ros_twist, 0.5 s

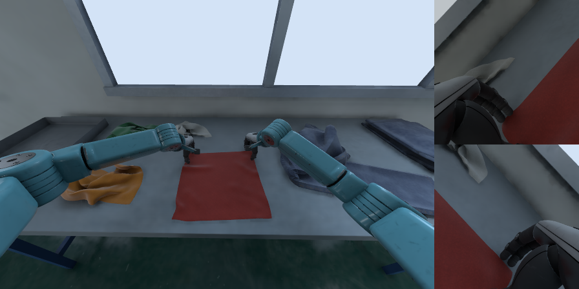R 675 -148 17, 6 1 -100, 98 17 6, 45, tips 14 17 124, 22 77 126, 4 77 125. L 655 121 17, 6 -1 -100, -99 9 -6, 45, tips 15 -18 124, 21 -77 126, 4 -77 125. Base. Head 0 40. Camera 197 0 467, 77 0 -64, 0 -100 0

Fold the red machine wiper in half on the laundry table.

right_twist: {linear: {x: -0.011, y: 0.000, z: 0.000}, angular: {x: 0.00, y: 0.00, z: 0.00}}
right_gripper: {position: 0.009}
right_thumb: {thumb_x: 0.004, thumb_y: 0.052, thumb_z: -0.012}
right_index: {index_x: -0.003, index_y: -0.033, index_z: -0.007}
right_middle: {middle_x: 0.000, middle_y: -0.017, middle_z: -0.003}
left_twist: {linear: {x: -0.011, y: 0.001, z: 0.001}, angular: {x: 0.00, y: 0.00, z: 0.00}}
left_gripper: {position: 0.000}
left_thumb: {thumb_x: 0.005, thumb_y: -0.061, thumb_z: -0.017}
left_index: {index_x: 0.000, index_y: 0.038, index_z: -0.010}
left_middle: {middle_x: 0.002, middle_y: 0.022, middle_z: -0.005}
cmd_vel: {linear: {x: 0.000, y: 0.000}, angular: {z: 0.000}}
head: {pan: 0.00, tilt: 0.00}
